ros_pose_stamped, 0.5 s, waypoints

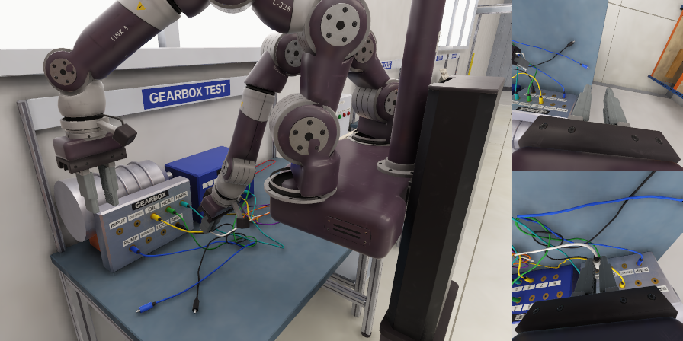R 365 149 980, 52 0 -85, 1 100 0, 12. L 329 425 1176, 0 0 -100, -1 100 0, 25. Base. Camera -202 654 1431, 58 -73 -36, -79 -62 0
right_pose: {position: {x: 0.3652, y: 0.1486, z: 0.9796}, orientation: {x: 0.003, y: 0.962, z: 0.001, w: 0.271}}
right_gripper: {position: 0.0125}
left_pose: {position: {x: 0.3294, y: 0.4254, z: 1.1757}, orientation: {x: 0.005, y: -1.000, z: 0.002, w: 0.002}}
left_gripper: {position: 0.0251}
base: {forward: 0.0000, left: 0.0000, turn_left: 0.000}

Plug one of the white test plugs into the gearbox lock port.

right_pose: {position: {x: 0.3646, y: 0.1457, z: 0.9805}, orientation: {x: 0.004, y: 0.962, z: 0.002, w: 0.272}}
right_gripper: {position: 0.0000}
left_pose: {position: {x: 0.3288, y: 0.4217, z: 1.1773}, orientation: {x: 0.005, y: -1.000, z: 0.001, w: 0.002}}
base: {forward: 0.0015, left: 0.0283, turn_left: 0.000}
